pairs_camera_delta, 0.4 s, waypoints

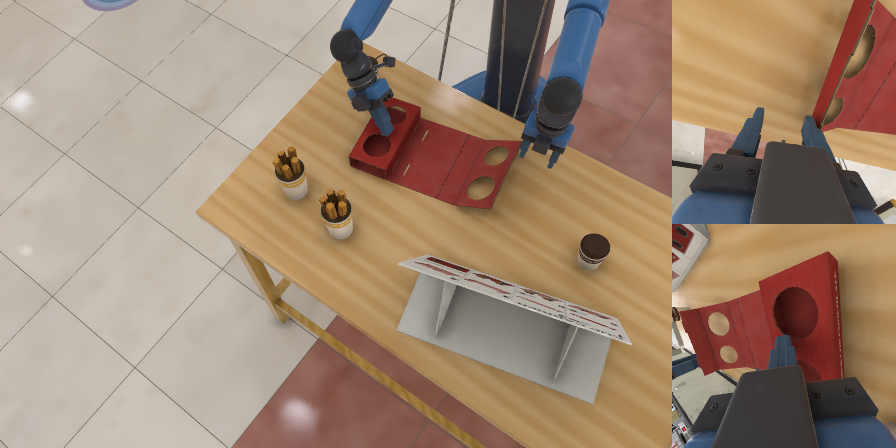R 122 -230 1666, 44 77 45, -67 -5 74, 0. L 459 -155 1567, 6 43 90, -89 -39 25, 55. Camera 1436, -12 -47 -88

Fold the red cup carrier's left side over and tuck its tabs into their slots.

R: position x=+1 y=+4 z=+8 rotation rx=-0.3 ry=-0.1 rz=+0.0 | L: position x=-17 y=-8 z=+5 rotation rx=+2.2 ry=-4.2 rz=+1.9
